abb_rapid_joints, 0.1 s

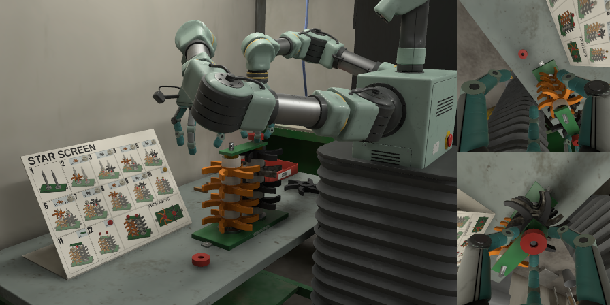R joints 111 -3 -92 90 -101 104 50, 402 115 1042, 0 0 -100, -99 -15 0, 54, tips 0 -35 146, 30 18 146, -30 18 147. L joints 110 71 -84 113 -129 141 -9, 387 389 1069, 0 0 -100, 100 0 0, 85, tips 0 51 147, 44 -25 147, -44 -25 147. Torso joints 330. Base. Camera -348 1234 1331, 59 -77 -25, -80 -61 1
T_ROB_R: MoveAbsJ [111.4,-3.1,-92.5,89.9,-101.4,104.3,50.2], vmax, fine, tool0;
T_ROB_R: g_MoveTo 53.9;
T_ROB_R: Set_thumb [0.0,-34.9,146.2];
T_ROB_R: Set_index [30.0,17.6,146.5];
T_ROB_R: Set_middle [-30.2,17.8,146.5];
T_ROB_L: MoveAbsJ [109.7,70.6,-84.2,113.1,-128.7,141.0,-9.1], vmax, fine, tool0;
T_ROB_L: g_MoveTo 85.0;
T_ROB_L: Set_thumb [0.0,50.9,146.6];
T_ROB_L: Set_index [43.7,-25.1,146.8];
T_ROB_L: Set_middle [-43.5,-25.1,146.7];
Set_torso [330.2];
Set_base [0.0,0.0,0.0];

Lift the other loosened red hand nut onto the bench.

T_ROB_R: MoveAbsJ [110.1,-3.0,-90.7,89.9,-104.0,106.7,91.2], vmax, fine, tool0;
T_ROB_R: g_MoveTo 54.5;
T_ROB_R: Set_thumb [0.0,-35.6,146.1];
T_ROB_R: Set_index [30.2,17.7,146.4];
T_ROB_R: Set_middle [-30.1,17.8,146.5];
T_ROB_L: g_MoveTo 85.8;
T_ROB_L: Set_thumb [0.0,51.5,146.6];
T_ROB_L: Set_index [44.1,-25.2,146.8];
T_ROB_L: Set_middle [-43.9,-25.2,146.8];
Set_base [0.1,0.2,0.0];
